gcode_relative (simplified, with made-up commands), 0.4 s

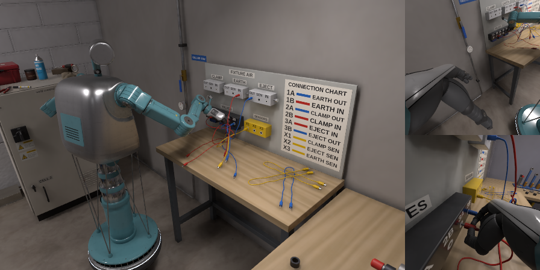R 579 -454 124, 54 -18 -82, -29 -96 1, 0, tips 17 36 106, 18 57 109, 6 45 63. L 306 350 230, -17 -38 -91, -91 42 0, 96, tips 15 12 123, 21 -106 124, 4 -106 125. Base. Camera -813 -1308 790, 73 55 -41, 58 -81 -6

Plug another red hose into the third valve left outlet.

T1 G91 G1 X9.8 Y-1.2 Z0.6
